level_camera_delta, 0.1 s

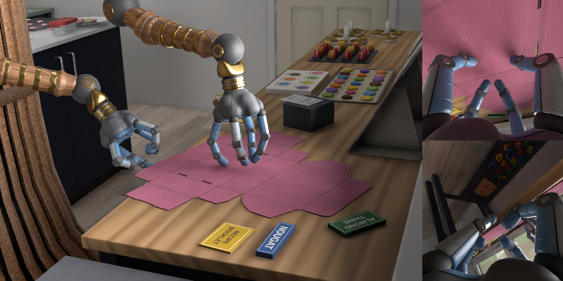R -195 619 1534, 62 71 -33, 63 -70 -33, 14, tips 0 0 179, 35 0 132, 0 34 132, -34 0 132. L 64 579 1460, 13 97 -21, 29 17 94, 64, tips 0 64 179, 60 0 179, 0 -20 179, -19 0 179. Base. Camera 1411, -2 34 94, 100 5 0

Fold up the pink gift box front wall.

R513503487498505496499i500500500m500500500r500500500 L500503500499500501501t500501500i500500500m500500500r500500500 B500500500
